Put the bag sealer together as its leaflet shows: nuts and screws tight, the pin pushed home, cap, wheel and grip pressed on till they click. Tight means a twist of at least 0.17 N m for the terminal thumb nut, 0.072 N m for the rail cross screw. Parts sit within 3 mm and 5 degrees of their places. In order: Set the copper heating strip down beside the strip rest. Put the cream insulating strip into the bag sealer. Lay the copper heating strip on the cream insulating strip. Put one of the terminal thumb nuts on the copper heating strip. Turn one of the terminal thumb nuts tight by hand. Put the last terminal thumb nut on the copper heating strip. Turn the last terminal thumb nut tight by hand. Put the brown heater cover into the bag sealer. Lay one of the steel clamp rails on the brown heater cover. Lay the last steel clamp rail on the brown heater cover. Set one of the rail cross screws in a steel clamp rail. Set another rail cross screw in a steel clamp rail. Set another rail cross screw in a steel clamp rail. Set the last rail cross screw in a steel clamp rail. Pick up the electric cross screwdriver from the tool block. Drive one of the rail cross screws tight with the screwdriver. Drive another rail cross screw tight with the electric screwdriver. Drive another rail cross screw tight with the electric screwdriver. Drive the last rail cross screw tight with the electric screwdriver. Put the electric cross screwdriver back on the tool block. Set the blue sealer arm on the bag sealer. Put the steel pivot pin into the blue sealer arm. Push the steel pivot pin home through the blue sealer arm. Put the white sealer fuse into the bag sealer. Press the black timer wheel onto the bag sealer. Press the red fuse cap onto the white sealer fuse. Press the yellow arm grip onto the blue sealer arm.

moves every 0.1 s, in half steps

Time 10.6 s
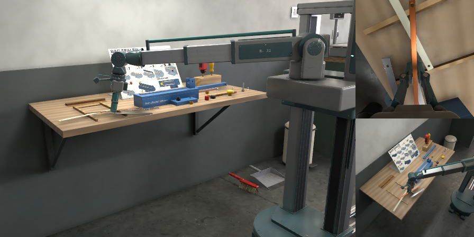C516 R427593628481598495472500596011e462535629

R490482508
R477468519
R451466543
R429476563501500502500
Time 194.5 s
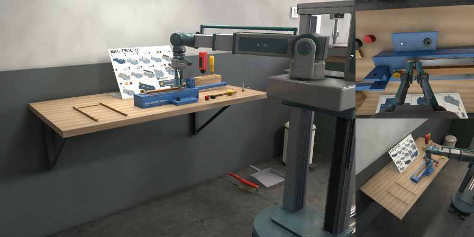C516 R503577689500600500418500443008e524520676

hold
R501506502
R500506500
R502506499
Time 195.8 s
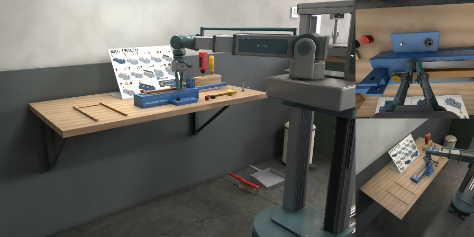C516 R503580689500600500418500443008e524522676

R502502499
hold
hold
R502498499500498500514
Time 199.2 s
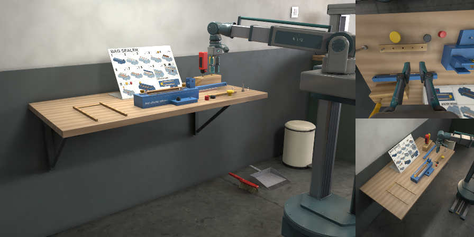C516 R556564726500600500418500442022e574509710

B441500500
B448501500
B456501500
B464500500
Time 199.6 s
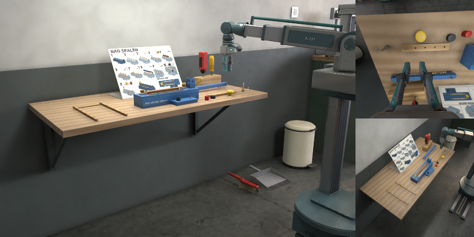C516 R574564738500600500418500442022e593509723

B474499500
B485500500
hold
hold
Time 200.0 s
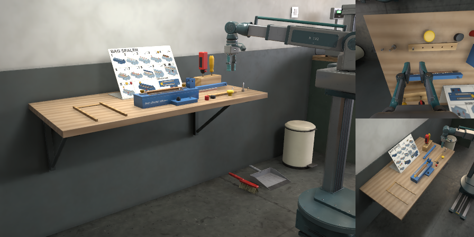C516 R578564741500600500418500442022e599509728

hold
hold
hold
hold
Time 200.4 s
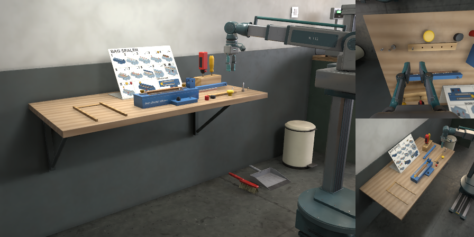C516 R578564741500600500418500442022e598509728

R524504515
R549510531
R578526547
R591544555
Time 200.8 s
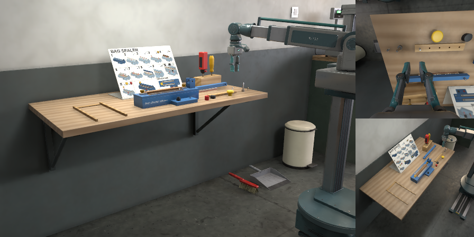C516 R586566746500600500418500442022e604511731

R599560559
R599570559
R593578554
R583582549
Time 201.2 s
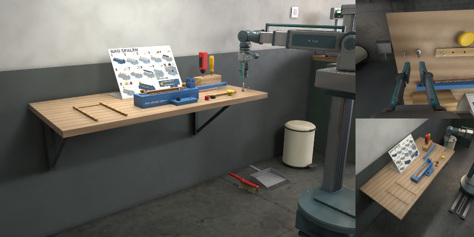C516 R601578755500600500418500442022e618520738

R561574536
R540562524
R522544514
R508528506
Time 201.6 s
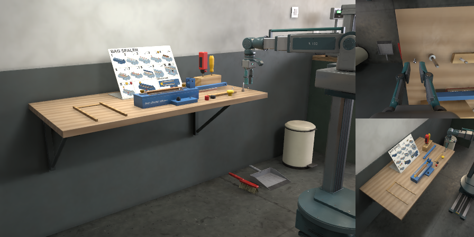C516 R608587759500600500418500442022e625528741

R503516503
hold
R500502500
hold
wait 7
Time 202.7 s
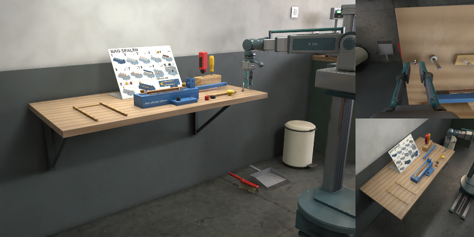C516 R608589759500600500418500442022e626530741

R497510499
R496520499500502500500
R496524499
R496524499
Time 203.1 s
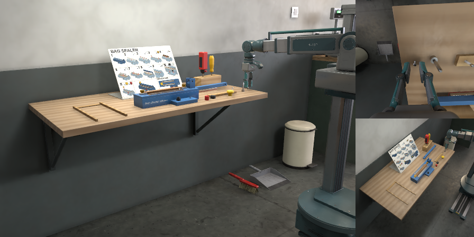C516 R607591759500600500418500443022e625532741

R498518501
R498512501
R500506500
hold
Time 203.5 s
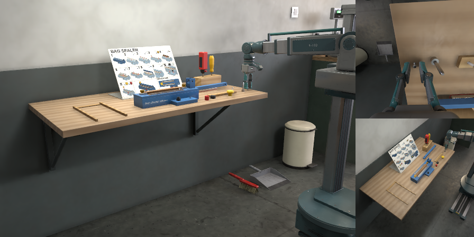C516 R607593759500600500418500443022e625534741

R500502500500500500478
R500500500
hold
hold
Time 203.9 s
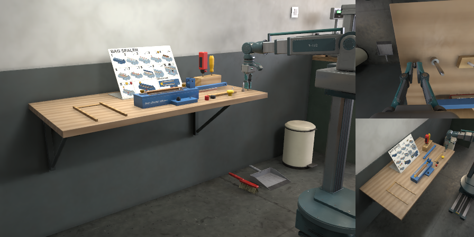C516 R607594759500600500418500443008e625534741

hold
hold
hold
hold
R500474500
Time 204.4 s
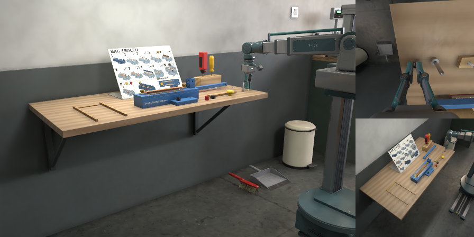C516 R607594759500600500418500443008e625534741

R497444497
R485410482
R470392464
R449394439
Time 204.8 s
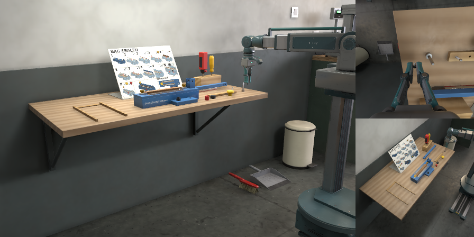C516 R605582757500600500418500443008e623524739

R431408418
R413428403
R402444397
R393460395
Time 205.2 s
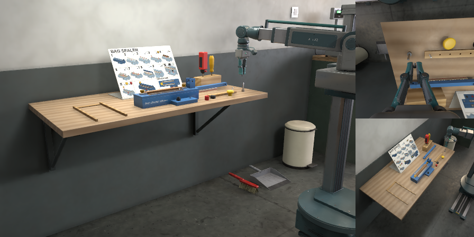C516 R593569743500600501418501443008e613513728

R390472397
R386482400
R385486401
R383490401
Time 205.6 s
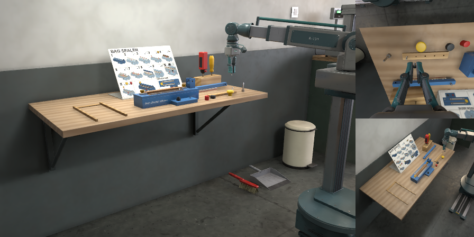C516 R575565727501600501418501443008e597510716

R381494402
R380496404
R376498408
R373500411
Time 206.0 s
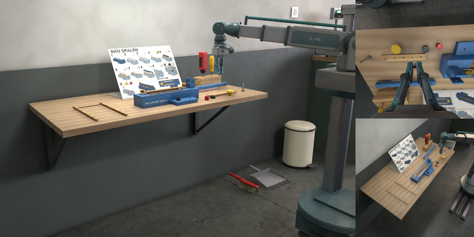C516 R556564712501600500418501443008e578509703

R370502414
R369506417
R370508419
R370510420
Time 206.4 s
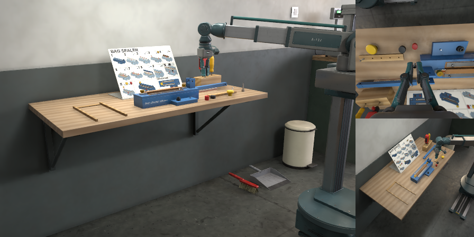C516 R535565698501600500418501443008e558509693

R369510423
R369512427
R367514430
R368516432
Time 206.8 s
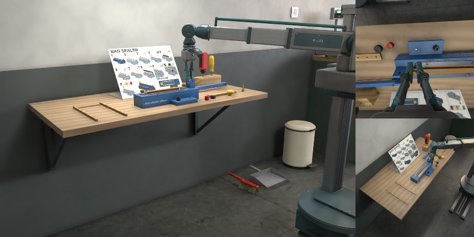C516 R514566687501600500418501443008e538511683

R367516434
R364518433
R363520436
R366522437
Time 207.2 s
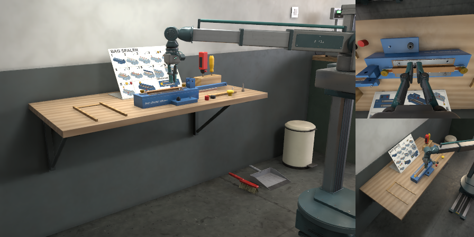C516 R492569676501600500418501443008e516513674

R375522440
R396520452
R421518462
R447518476
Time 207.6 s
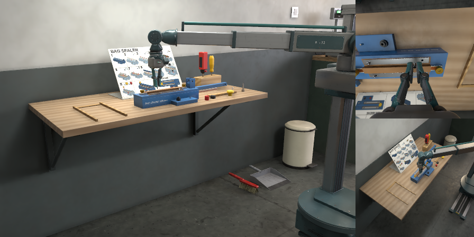C516 R474573668501600500418501443008e498516667

R469516485
R487516492
R497512497
R499508498
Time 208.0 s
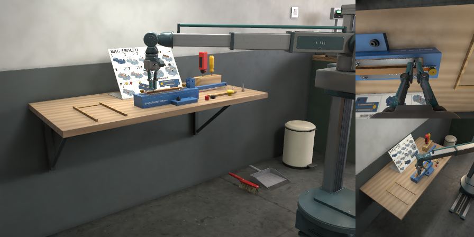C516 R470575666500600500418500443008e495518665

R500504500
hold
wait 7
R502502499
R502506499
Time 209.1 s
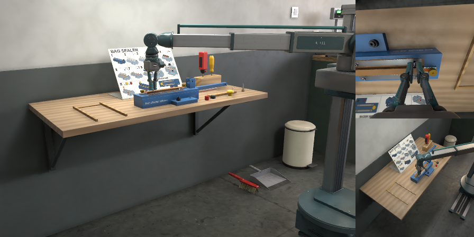C516 R470576666500600500418500443008e495519665

R501508497
R501510497
R501510497
R502510499
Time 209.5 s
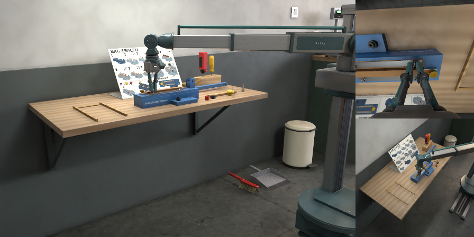C516 R471577666500600500418500443008e495520665

R500510500
R501510502
R500510500
R500510500
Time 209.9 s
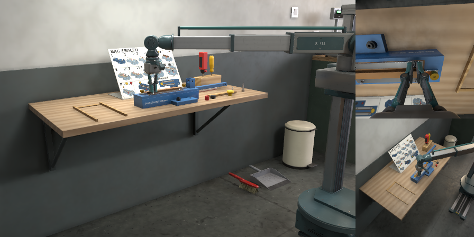C516 R471579666500600500418500443008e495521665

R500510500
hold
hold
hold
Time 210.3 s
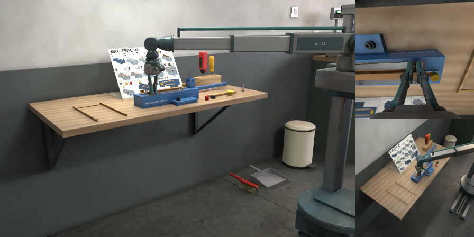C516 R470580666500600500418500443008e495523665

R502498499500498500514
R502498499500498500509
hold
hold
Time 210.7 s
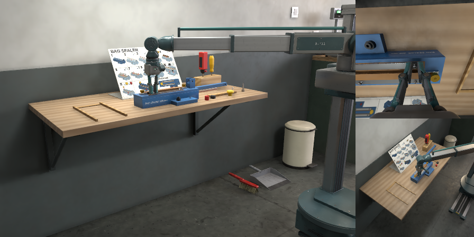C516 R471580666500600500418500442017e495522665

hold
hold
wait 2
R505476509500504500540
R512454521500508500540
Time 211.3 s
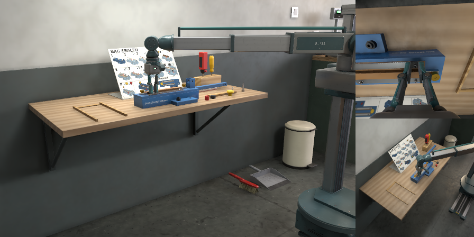C516 R471578666500600500418500443017e495522665

R531432551500518500540
R547428579500528500540
R559432602500536500537
R565438613500540500500
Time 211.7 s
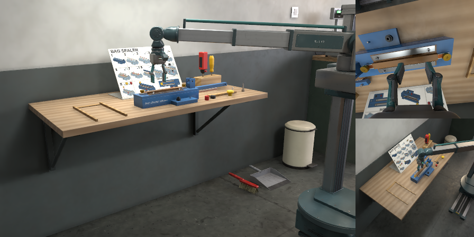C516 R478567679500600500410500456058e501512674

R569444618499542498500
R570448622499542498500
R572448627500544500500
R575448628500544500500
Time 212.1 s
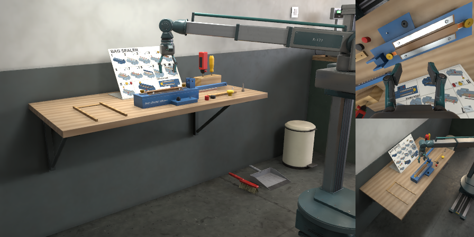C516 R490559698500600500402500479062e512504692

R577454628500544500500
R576456626500544500500
R576460626502544499500
R576460626502544499500
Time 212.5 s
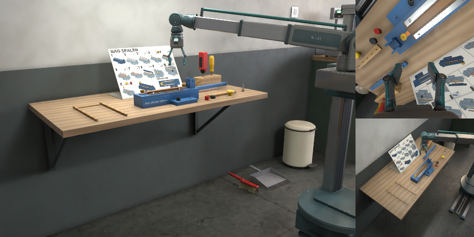C516 R502551718500600500400500503062e524498709

R577462628502544499500
R576462626500544500500
R576462626499544498500
R575462624499544498500
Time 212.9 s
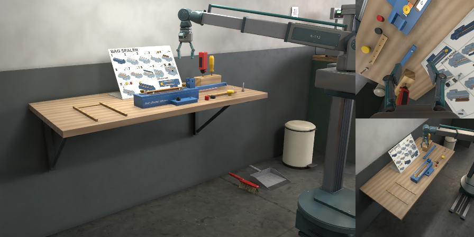C516 R514545738500600499404500527062e535493727

R573462625500544500500
R573462625502544499500
R576464626502546499500
R577466628502546499500
